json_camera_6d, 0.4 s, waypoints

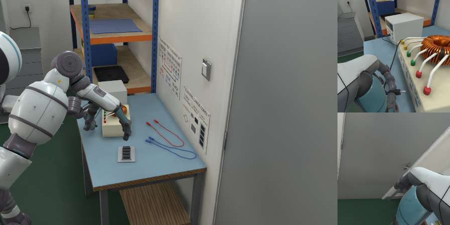R -207 57 1272, -4 88 48, 97 15 -19, 119, tips 21 -14 152, 30 130 154, 6 130 154. L -429 86 2173, 37 79 49, 27 41 -87, 0, tips 22 -46 134, 31 -71 136, 9 -56 78. Base. Camera 1974, 4 -88 -48
{"right": {"position": [-0.207, 0.057, 1.272], "rotation": [0.243, -0.459, 0.855, 0.969, 0.153, -0.194], "gripper": 0.119, "thumb": [0.021, -0.014, 0.152], "index": [0.030, 0.130, 0.154], "middle": [0.006, 0.130, 0.154]}, "left": {"position": [-0.429, 0.086, 2.173], "rotation": [0.890, -0.452, 0.064, 0.271, 0.411, -0.870], "gripper": 0.000, "thumb": [0.022, -0.046, 0.134], "index": [0.031, -0.071, 0.136], "middle": [0.009, -0.056, 0.078]}, "base": [0.000, 0.000, 0.000]}

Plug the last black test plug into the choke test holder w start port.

{"right": {"position": [-0.207, 0.058, 1.272], "rotation": [0.243, -0.459, 0.854, 0.969, 0.152, -0.194], "gripper": 0.119, "thumb": [0.021, -0.013, 0.152], "index": [0.030, 0.130, 0.154], "middle": [0.006, 0.130, 0.155]}, "left": {"position": [-0.434, 0.113, 2.127], "rotation": [0.901, -0.431, 0.049, 0.245, 0.411, -0.878], "gripper": 0.000, "thumb": [0.026, -0.061, 0.126], "index": [0.030, -0.055, 0.127], "middle": [0.009, -0.056, 0.078]}, "base": [0.000, 0.000, 0.000]}
